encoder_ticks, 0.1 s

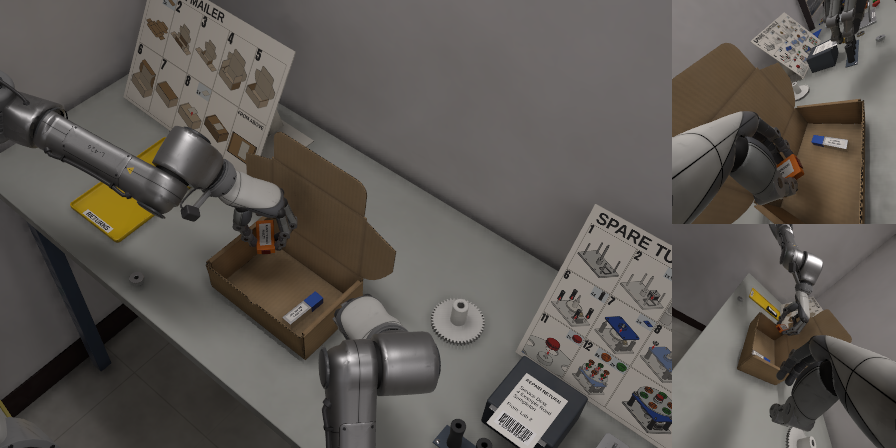R joints 21 38 -1 128 70 -89 -27, 565 -244 166, 25 9 -96, 34 93 17, 36, tips 14 25 134, 26 76 135, 7 77 135, -11 44 71. L joints 69 48 -78 112 52 -50 44, 644 38 119, 2 -2 -100, -70 71 -3, 27, tips 15 -27 134, 26 -70 136, 7 -70 135, -11 -46 61. Torso joints 763. Base. Camera 61 -630 1202, 49 42 -76, 65 -76 0
2289,2480,2042,3503,2849,1041,1735,36,14,25,134,26,76,135,7,77,135,-11,44,71,2837,2599,1162,3321,2638,1485,2543,27,15,-27,134,26,-70,136,7,-70,135,-11,-46,61,763,0,0,2048

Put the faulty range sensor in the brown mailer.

2292,2481,2042,3503,2850,1039,1737,36,14,25,134,26,76,135,7,76,135,-11,44,70,2826,2599,1147,3312,2620,1503,2546,12,18,-48,128,24,-58,132,7,-61,132,-11,-46,60,761,0,0,2048
